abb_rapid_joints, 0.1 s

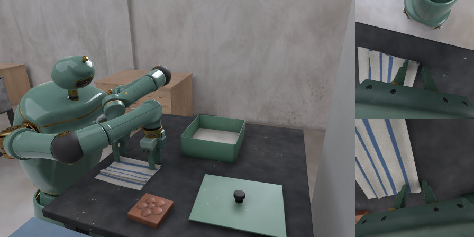R joints 125 8 -88 83 -119 116 -150, 570 16 18, 0 0 -100, -13 99 0, 36. L joints 143 13 -98 119 141 -91 136, 413 1 19, 0 0 -100, -13 99 0, 36. Torso joints 84. Base. Camera 1077 -669 546, -47 80 -38, 87 49 -3
T_ROB_R: MoveAbsJ [124.7,7.9,-87.7,83.3,-118.8,116.5,-150.3], vmax, fine, tool0;
T_ROB_R: g_MoveTo 36.4;
T_ROB_L: MoveAbsJ [142.7,12.9,-97.6,118.7,141.4,-91.4,135.7], vmax, fine, tool0;
T_ROB_L: g_MoveTo 36.0;
Set_torso [84.0];
Set_base [0.0,0.0,0.0];

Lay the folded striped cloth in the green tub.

T_ROB_R: MoveAbsJ [124.3,8.0,-87.8,83.5,-119.0,116.1,-149.9], vmax, fine, tool0;
T_ROB_L: MoveAbsJ [142.2,12.9,-97.9,118.8,140.7,-91.1,135.7], vmax, fine, tool0;
Set_base [0.0,-0.1,0.0];
